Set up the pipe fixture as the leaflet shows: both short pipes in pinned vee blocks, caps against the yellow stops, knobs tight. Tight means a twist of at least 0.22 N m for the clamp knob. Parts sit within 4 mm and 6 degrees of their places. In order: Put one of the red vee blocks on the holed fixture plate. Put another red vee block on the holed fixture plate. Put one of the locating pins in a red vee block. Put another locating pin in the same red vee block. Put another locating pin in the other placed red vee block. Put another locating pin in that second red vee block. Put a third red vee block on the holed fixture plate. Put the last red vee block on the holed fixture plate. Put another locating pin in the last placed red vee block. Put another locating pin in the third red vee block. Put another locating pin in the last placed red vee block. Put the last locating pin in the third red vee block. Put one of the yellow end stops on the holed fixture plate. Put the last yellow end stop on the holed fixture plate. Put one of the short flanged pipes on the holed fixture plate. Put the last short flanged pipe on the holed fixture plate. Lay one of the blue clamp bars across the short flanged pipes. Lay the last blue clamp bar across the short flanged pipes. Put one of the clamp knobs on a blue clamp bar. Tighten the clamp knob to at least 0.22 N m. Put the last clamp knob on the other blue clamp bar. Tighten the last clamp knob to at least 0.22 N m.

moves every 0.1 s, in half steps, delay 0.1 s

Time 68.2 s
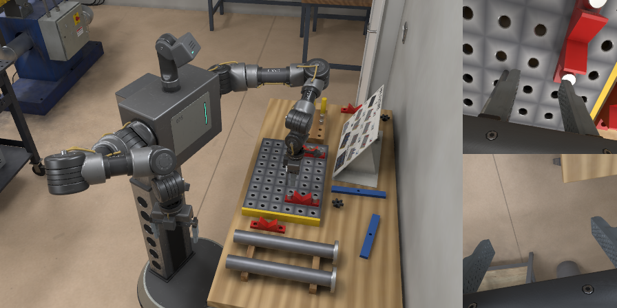C540 R445769476500600500599500483110e386689464 L546821585500600500476500403044e570728631

L423524401e457498369
L423530403e454506378
L424536405e448524386
L430536412
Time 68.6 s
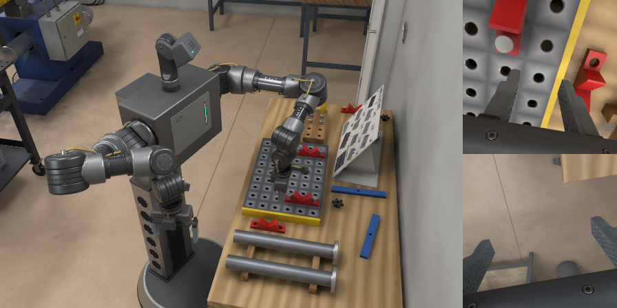C540 R445769476500600500599500483110e386689464 L531826566500600501476501403044e561730607

L442536425
L457528443
L474516468
hold
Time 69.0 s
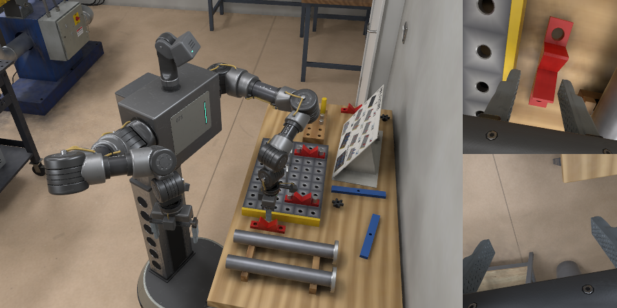C540 R445769476500600500599500483110e386689464 L521832552500600501476501403044e553735594

hold
hold
hold
L500522500
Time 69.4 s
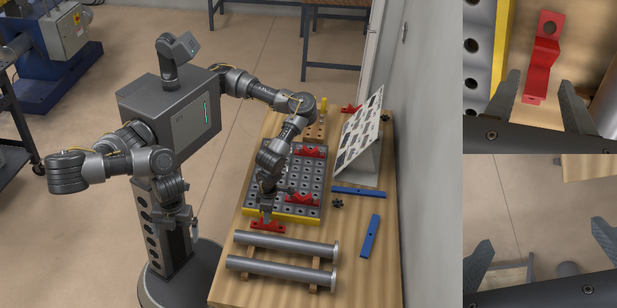C540 R445769476500600500599500483110e386689464 L520832551500600500476500403044e553735594

L500544500
L500558500
L502556499
L500546500
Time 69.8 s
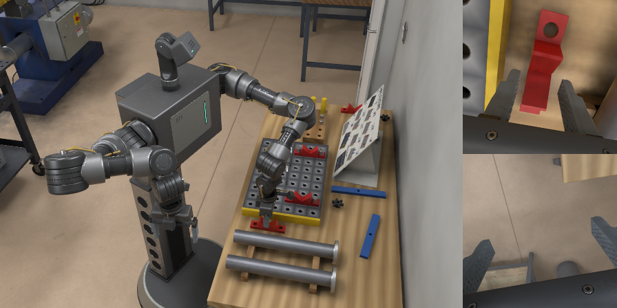C540 R445769476500600500599500483110e386689464 L520840551500600500476500403044e552742593

L501536502
hold
L500508500
hold
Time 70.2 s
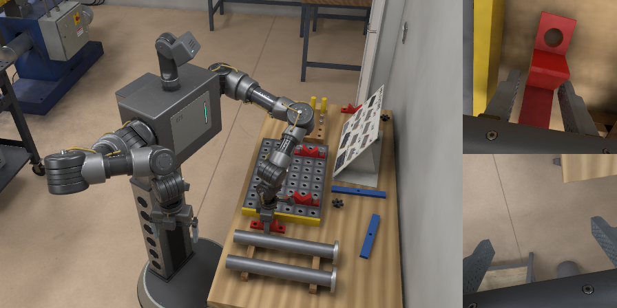C540 R445769476500600500599500483110e386689464 L520846551500600500476500403044e552746593

L500500500500502500460
L500500500500502500460
L500498500500500500460
L500500500500500500464
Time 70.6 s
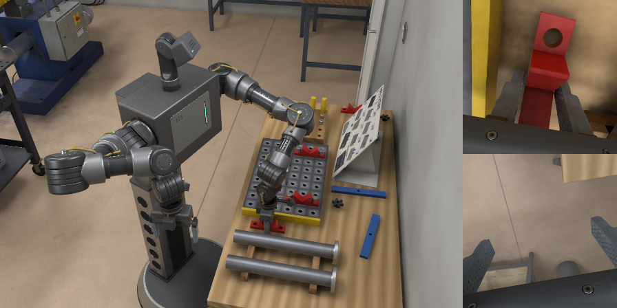C540 R445769476500600500599500483110e386689464 L520846551500600500475500403030e552746593

hold
hold
L500496500
L500480500
L500464500
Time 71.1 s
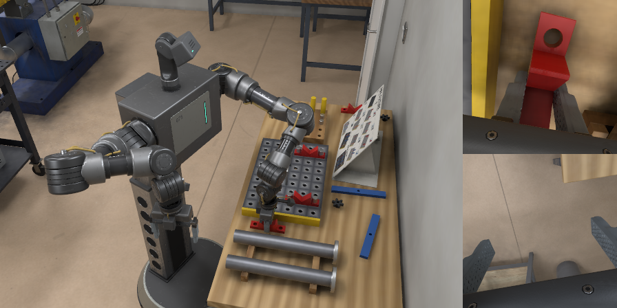C540 R445769476500600500599500483110e386689464 L520846551500600500475500403030e552746593

L498456501
L499458502
L501472502
hold
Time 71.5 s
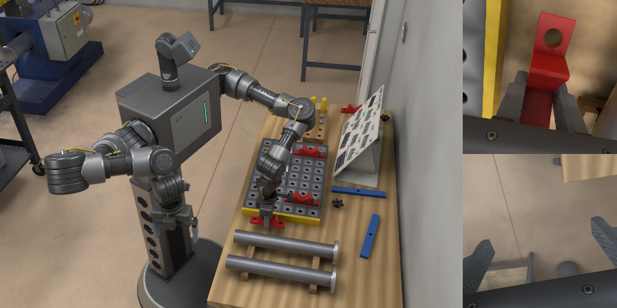C540 R445769476500600500599500483110e386689464 L520838551500600500475500403030e553740594

hold
hold
L499484519e509484510
L496468538e519472524
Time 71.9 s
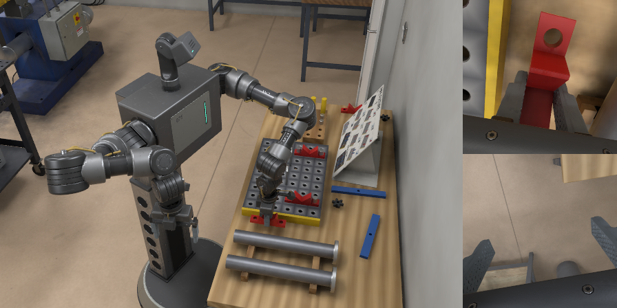C540 R445769476500600500599500483110e386689464 L520838551500600500475500403030e553740594

L495456566e530462540
L496456582
L498464596501498502500
L497476601
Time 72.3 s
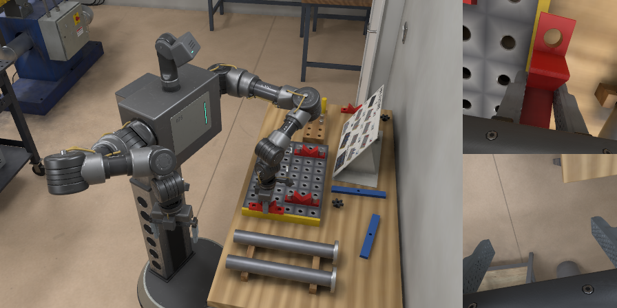C540 R445769476500600500599500483110e386689464 L519829566500600499475500403030e559733603

L497494601
L501510593
L503526570
L502534543
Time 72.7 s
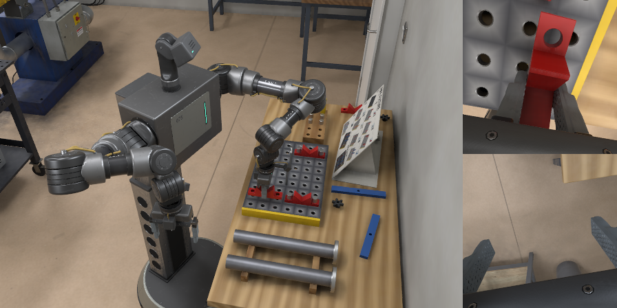C540 R445769476500600500599500483110e386689464 L519829582499600500476499403030e564733612

L499526519
hold
hold
hold
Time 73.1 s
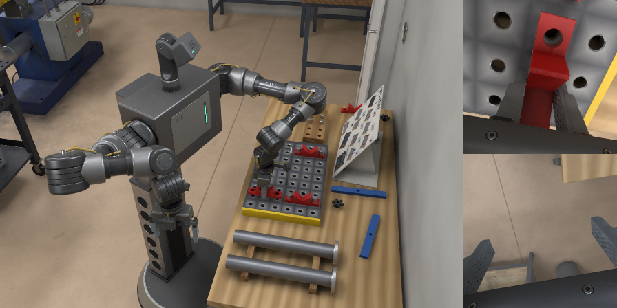C540 R445769476500600500599500483110e386689464 L519834586499600500476500403030e566738616

hold
L502508499
L502516499
L500520500
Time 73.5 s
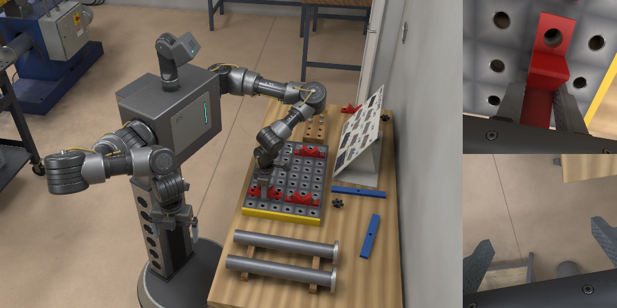C540 R445769476500600500599500483110e386689464 L519834586499600500476500403030e566738616

L500518500
hold
hold
hold
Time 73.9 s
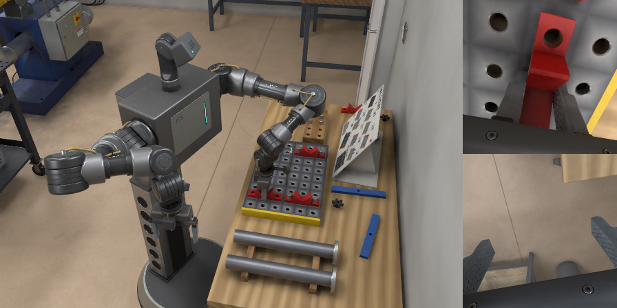C540 R445769476500600500599500483110e386689464 L519837586499600500476500403030e565741616

hold
L500502500500500500516
hold
hold
hold
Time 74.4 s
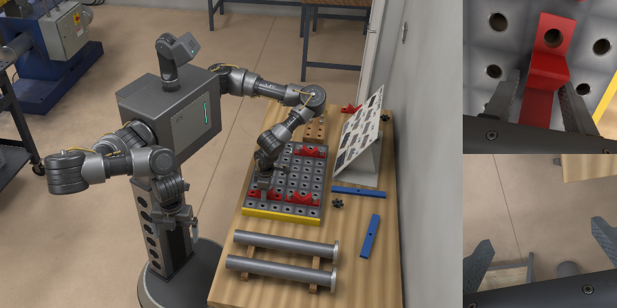C540 R445769476500600500599500483110e386689464 L519837586499600500476500403046e565741616

L500484500e499480496
L500458500
L508430508
L526414526500496500500
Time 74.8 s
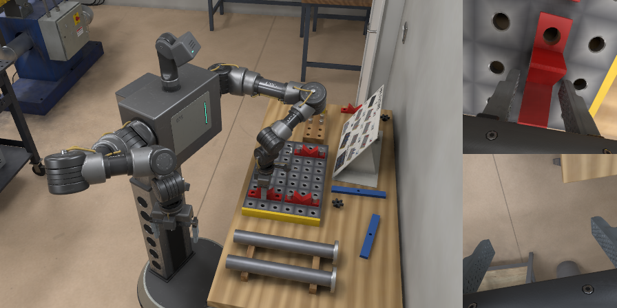C540 R445769476500600500599500483110e386689464 L520833586499600500476500403046e565738616

L543410544500492500500
L557414557500490500500
L564422565500490500500
L567430571500490500500e511436630
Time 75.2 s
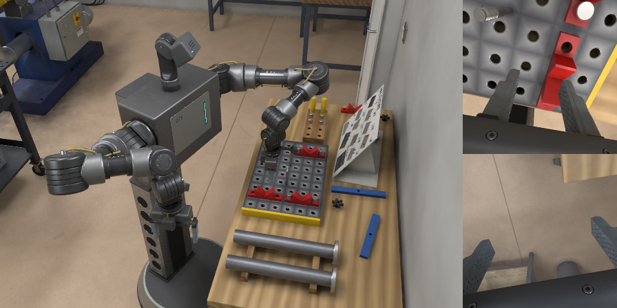C540 R445769476500600500599500483110e386689464 L530814596500600499481499402046e570720634

L567440577502490499500
L565454586502490499500e495456638
L564470594502490499500e487468641
L559486600500490500500e479488643
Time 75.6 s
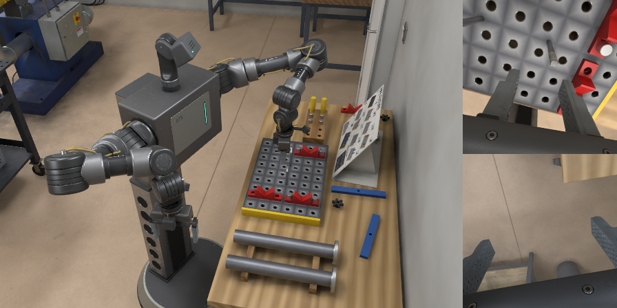C540 R445769476500600500599500483110e386689464 L542805612500600500488500401046e569712661

L553494608500490500500e472508645
L546498612502490499500
L540500614502490499500
L535508613502490499500
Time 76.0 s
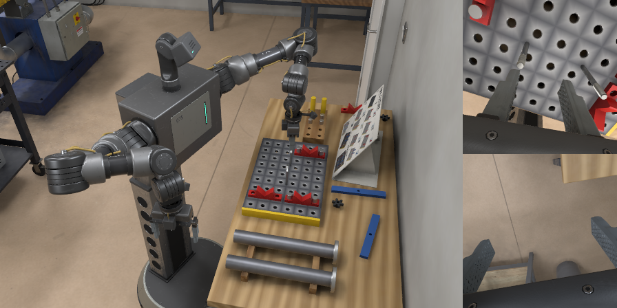C540 R445769476500600500599500483110e385689464 L551804633500600500495500400046e563715689

L533520611500490500500
L532532607502490499500
L529534596501490498500
L523532575501492498500
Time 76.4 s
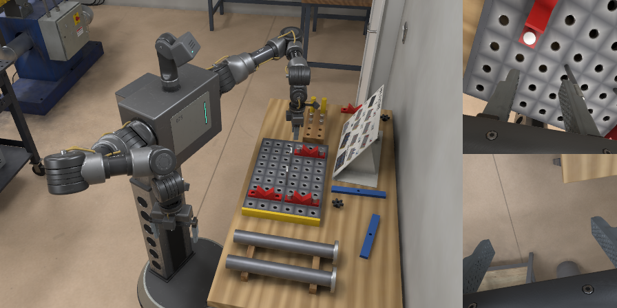C540 R445769476500600500599500483110e385689464 L557808651499600500500500400046e554724707

L514522550
L506512523
hold
hold
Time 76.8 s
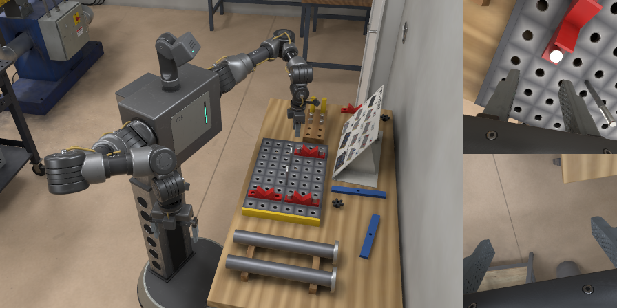C540 R445769476500600500599500483110e386689464 L559812660500600500503500400046e546730717

hold
hold
B500500497
B500500490
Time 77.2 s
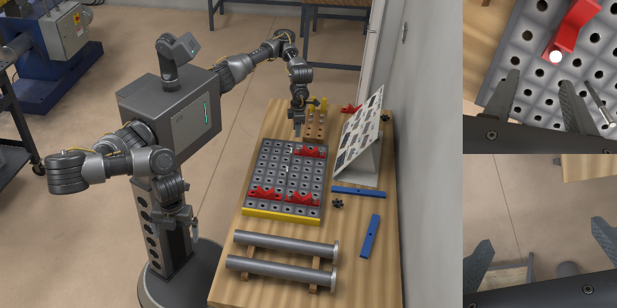C540 R445769476500600500599500483110e385689464 L559812659500600500503500400046e547730716

B500500482
B500500475
R498500499 B500500469
B500500462
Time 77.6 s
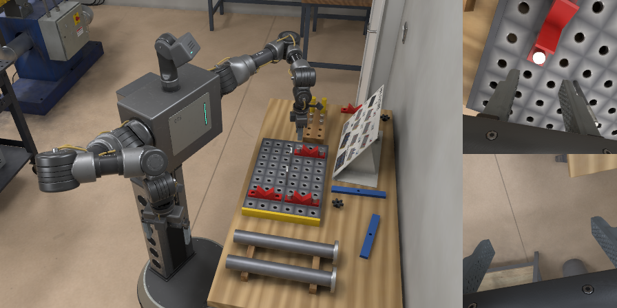C540 R437769475500600500598500478110e379689466 L562812652500600500497500400046e551730711

L501500497 B500500455
R498500501 B500500448
B500500443
B500500439
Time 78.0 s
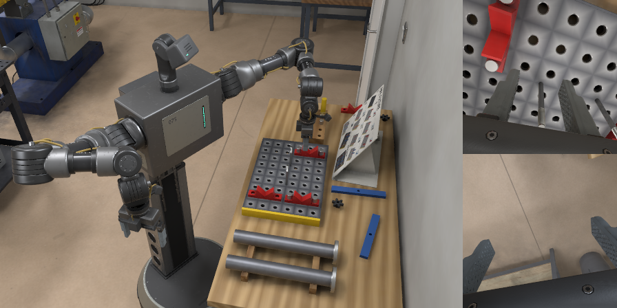C540 R416769475500600500593500463110e355689476 L567812630500600500482500402046e567730688

R497500499 B501500433
B501500429
B500500425
B500500421
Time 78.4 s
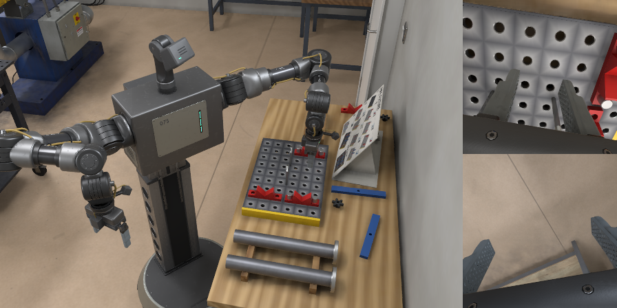C540 R389769480500600500583500445110e329689493 L568812600500600500462500408046e580730657

B501500417
L499498499 B501500416
B500500415
B500500412
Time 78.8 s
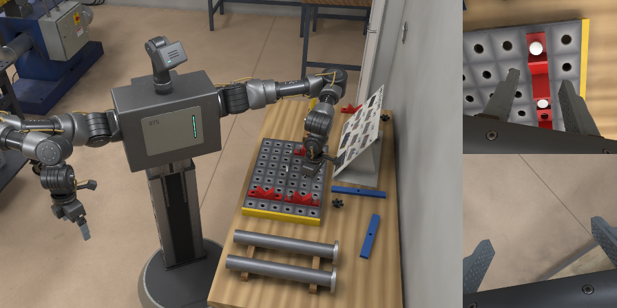C540 R362769491500600500570500428110e310689512 L563812570500600500443500418046e586730628

B500500414
B501500414
R499500502 B501500413
B500500414
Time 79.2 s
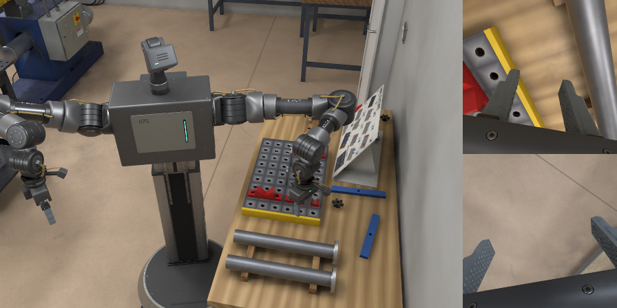C540 R331769514500600500546500411110e285689553 L546812533500600500422500437046e584730577

B500500415
B501500420
B501500422
B500500426
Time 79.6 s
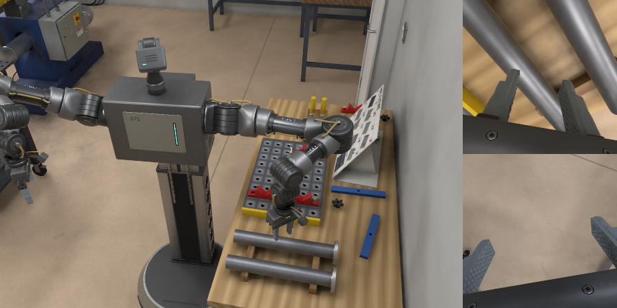C540 R311769539500600500524500403110e276689589 L524812506500600500409500457046e571730540

B500500430
L502500502 B500500435
B500500441
B500500446
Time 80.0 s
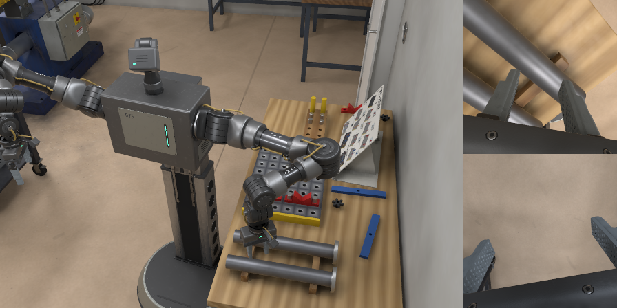C540 R299769562500600500505500400110e275689618 L503812489500600500403500476046e556730513

R502500498 B501501451
L502500500 B501501457
B500501465
B500501472
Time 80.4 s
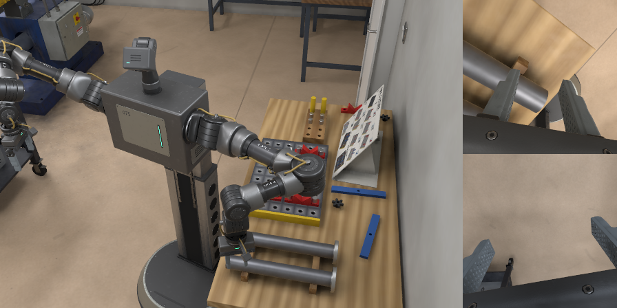C540 R295769577500600500493500400110e277689633 L488812481500600500401500487046e545730500

R502498500 B500501479
L502500502 B500501486
B500501493
B498501501
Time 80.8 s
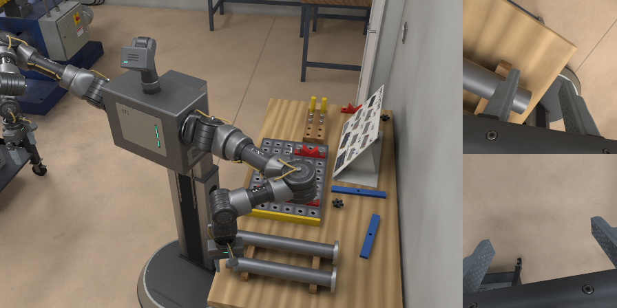C540 R293769584500600500487500401110e279689643 L481812478500600500400500493046e537730492

L502500500 B491500511
B482500522
R505498503 L505498505 B473500535
B465499547
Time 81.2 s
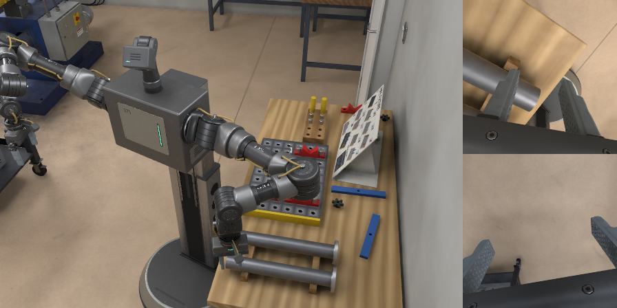C540 R297770584500600501491501400110e281689642 L489812485500600500401500489046e545730502

L507498507 B458498558
B451497566
R502498500 B445496571
L500498504500498500500 B439495577
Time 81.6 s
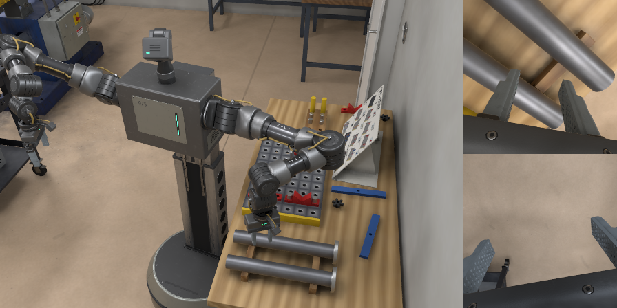C540 R314769579500600501508501400110e288689634 L520812515500600500404500472046e572730542

B435494580
L502498506 B432494582
B429493585
B429493584
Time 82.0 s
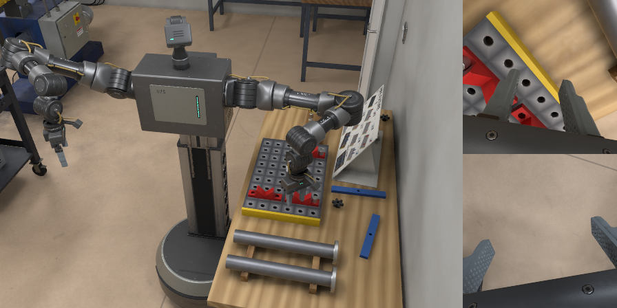C540 R335769579500600500529500404110e296689628 L550812559500600500412500452046e592730587

B429493583
B430494580
B432494578
B435494573
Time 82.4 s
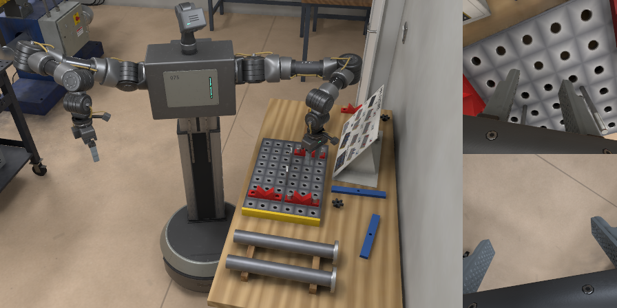C540 R358769585500600500551500414110e309689622 L572812617500600500427500432046e606730656

B439495569
B445496561
L498500496 B452496554
L497500493 B458497547
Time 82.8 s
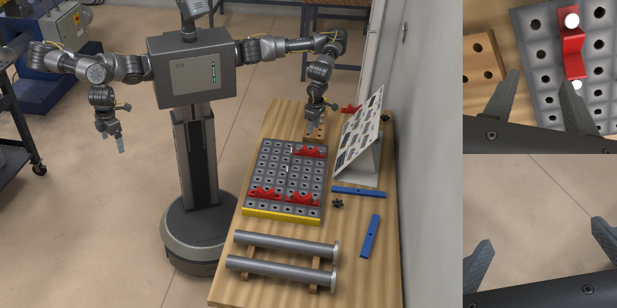C540 R376769594500600500568500426110e321689620 L578812669500600500442500419046e604730715

B465497538
R498502496 L499500494 B473498528
B482498518
R497502497 L500500494 B491498508
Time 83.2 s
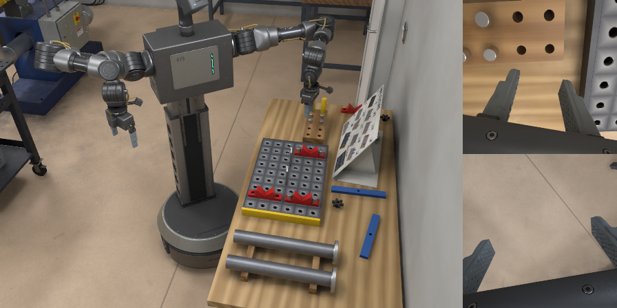C540 R385769601500600500576500435110e328689621 L577812699500600500451500413046e596730753

L500500492
hold
L501500496500502500500
L500500503500502500500
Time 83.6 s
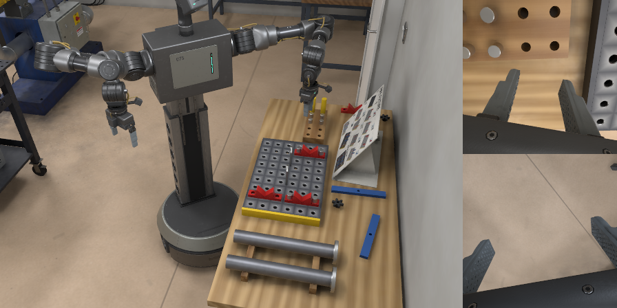C540 R384769600500600500576500435110e327689621 L577812698500600500451500413046e596730753

hold
hold
hold
hold
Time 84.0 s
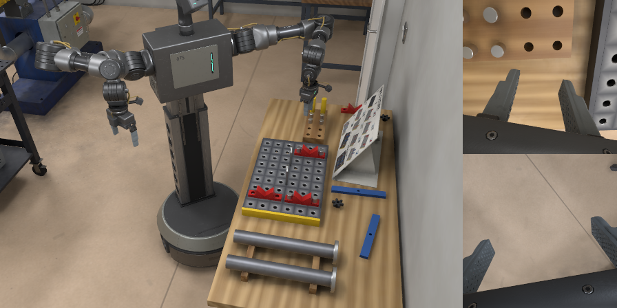C540 R385769601500600500576500435110e328689621 L577812699500600500451500413046e596730754

hold
L500500500
hold
L504504501 B500500500
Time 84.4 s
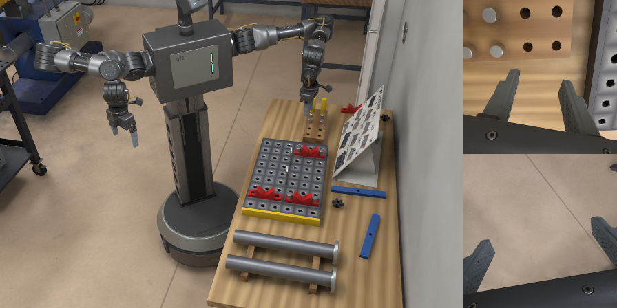C540 R385769601500600500576500435110e328689621 L577812699500600500451500413046e596730754

L520518505500498500500
L540534513500494500500
L564540531500492500500
L579538550500490500506
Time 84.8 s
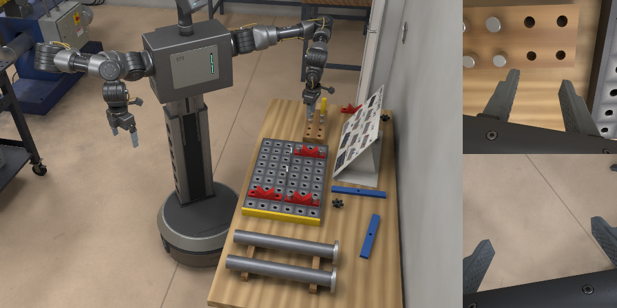C540 R385769600500600500576500435110e328689621 L582816700500600500453500412046e595732756

L587530566499488499500
L587522571499488499500
L585516573500490500500e478514561
L588516573501490499500e481502549
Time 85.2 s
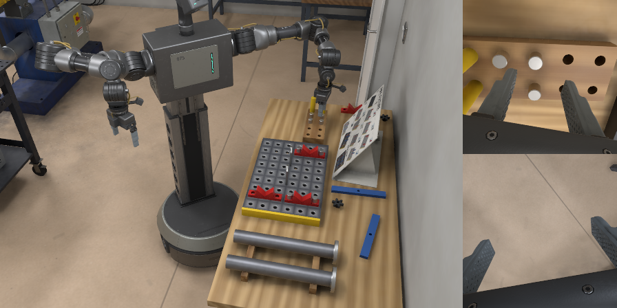C540 R385769601500600500576500435110e328689621 L600822714499600500460499408052e590738771

L588518573501488499500e484494537
L590518571500488497500e488492530
L590518571500488497500e491496519
L590518568500490497500
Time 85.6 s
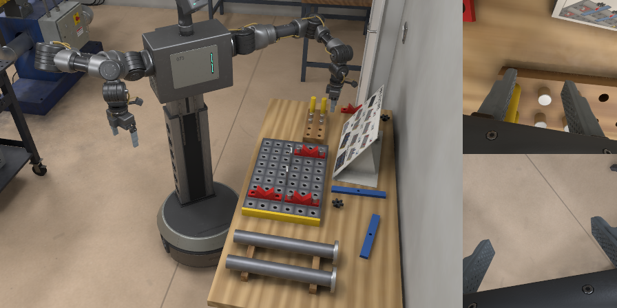C540 R385769601500600500576500435110e328689621 L617825728500600500467500405052e588737776

L591518564500490500500
L594520561500490500500
L593522556501490499500
L590522550500490497500
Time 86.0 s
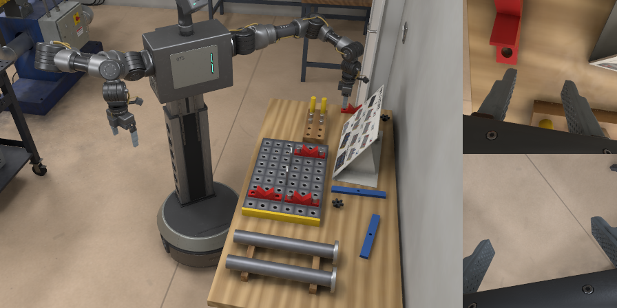C540 R385769601500600500576500435110e328689621 L634829740499600500474500403052e590737773

L576518539500492497500
L556514528500494497500
L530508515501496499500
hold
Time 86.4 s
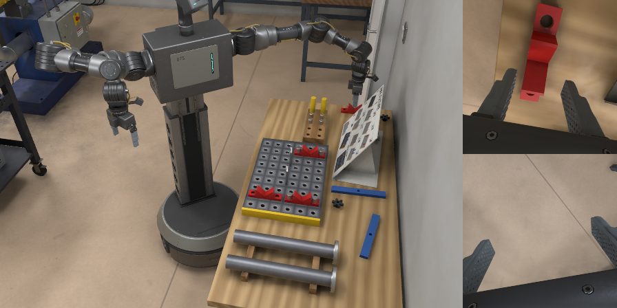C540 R385769601500600500576500435110e328689621 L646832746500600500478500402052e592738766

L501500499
hold
hold
L501514499
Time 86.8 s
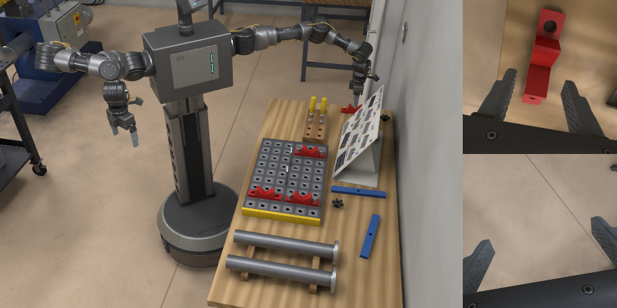C540 R385769601500600500576500435110e328689621 L646832747500600500479500402052e593738764

L501534499
L501550499
L501556499
L503552497
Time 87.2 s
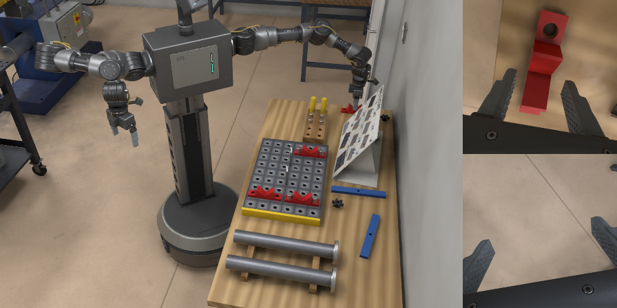C540 R385769601500600500576500435110e328689621 L647840746500600500479500402052e594740760

L503540500
L501524501
hold
hold
